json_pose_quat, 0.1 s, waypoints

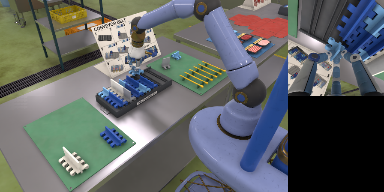R 630 41 104, 17 -4 -98, 2 100 -4, 1, tips 0 -12 146, 6 4 145, -5 5 146. Base. Camera -137 717 725, 56 -54 -62, -69 -72 0
{"arm": {"position": [0.630, 0.041, 0.104], "rotation": [0.088, 0.006, 0.996, -0.020], "gripper": 0.001, "thumb": [0.000, -0.012, 0.146], "index": [0.006, 0.004, 0.145], "middle": [-0.005, 0.005, 0.146]}, "base": [0.000, 0.000, 0.000]}

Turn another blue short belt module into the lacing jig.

{"arm": {"position": [0.630, 0.045, 0.091], "rotation": [0.088, 0.006, 0.996, -0.019], "gripper": 0.020, "thumb": [0.000, 0.011, 0.133], "index": [-0.018, -0.011, 0.125], "middle": [0.020, -0.012, 0.125]}}
